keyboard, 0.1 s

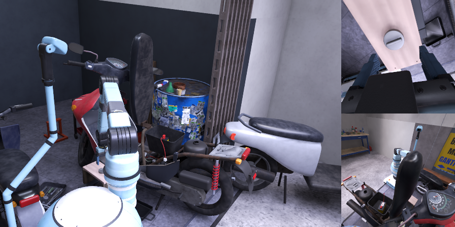R -416 1189 1830, 0 100 0, 80 0 60, 81. Camera 1674, 3 39 92, 100 -7 0

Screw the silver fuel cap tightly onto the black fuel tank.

> a3 f15 s1 x9
